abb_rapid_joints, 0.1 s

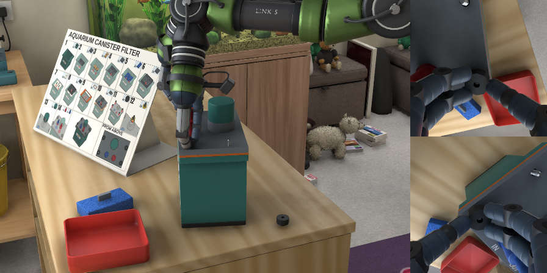R joints -13 33 63 -20 -70 -136, 714 -98 212, -10 10 -99, -88 45 14, 13, tips 0 -16 145, 12 14 145, -12 13 145. L joints -17 38 54 -33 -93 -83, 702 79 208, 2 -14 -99, 18 97 -13, 13, tips 0 16 143, 12 -16 145, -12 -13 144. Torso joints 845. Base. Camera 666 1128 672, 0 -92 -40, -100 0 -2
T_ROB_R: MoveAbsJ [-13.1,33.1,63.4,-20.0,-69.5,-136.0], vmax, fine, tool0;
T_ROB_R: g_MoveTo 12.5;
T_ROB_R: Set_thumb [0.0,-16.4,144.6];
T_ROB_R: Set_index [11.5,13.9,145.4];
T_ROB_R: Set_middle [-11.5,12.6,144.5];
T_ROB_L: MoveAbsJ [-17.3,38.0,54.3,-32.8,-92.7,-83.4], vmax, fine, tool0;
T_ROB_L: g_MoveTo 13.1;
T_ROB_L: Set_thumb [0.0,15.9,143.4];
T_ROB_L: Set_index [11.5,-15.6,145.5];
T_ROB_L: Set_middle [-11.5,-12.9,144.2];
Set_torso [844.8];
Set_base [0.0,0.0,0.0];

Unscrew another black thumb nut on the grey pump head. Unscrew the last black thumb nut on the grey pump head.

T_ROB_R: MoveAbsJ [-11.2,32.4,64.3,-4.0,-63.1,-167.2], vmax, fine, tool0;
T_ROB_R: g_MoveTo 0.0;
T_ROB_R: Set_thumb [0.0,8.7,132.6];
T_ROB_R: Set_index [11.5,-3.0,138.4];
T_ROB_R: Set_middle [-11.5,0.6,140.5];
T_ROB_L: MoveAbsJ [-17.4,43.5,45.0,-29.5,-104.0,-57.6], vmax, fine, tool0;
T_ROB_L: g_MoveTo 0.4;
T_ROB_L: Set_thumb [0.0,-15.9,124.5];
T_ROB_L: Set_index [11.5,11.4,132.5];
T_ROB_L: Set_middle [-11.5,7.1,135.2];
Set_base [-0.1,0.0,0.0];
